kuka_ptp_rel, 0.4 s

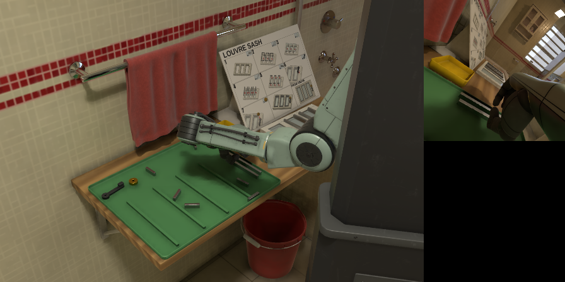R joints -67 14 70 -52 -103 107, 409 319 43, 22 -21 -95, 70 -65 30, 0, tips 22 44 128, 24 69 131, 8 52 90, -13 49 80. Torso joints 760. Base. Camera -695 205 832, 82 15 -55, 18 -98 0

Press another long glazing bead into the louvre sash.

PTP_REL {A1 -0.21, A2 0.54, A3 -2.27, A4 0.31, A5 0.92, A6 1.50}
